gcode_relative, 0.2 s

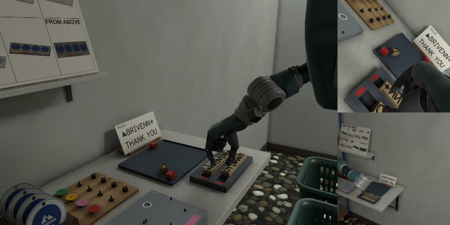R 317 -282 60, 1 -2 -100, 99 17 1, 15, tips 15 26 124, 15 68 126, 7 43 74, -10 40 66, -22 39 60. Base. Camera 87 390 412, 49 -83 -29, -87 -50 -3

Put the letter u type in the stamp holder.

G91 G1 X8.6 Y2.6 Z-0.5 A0.2 B0.1 C7.3 S15.2
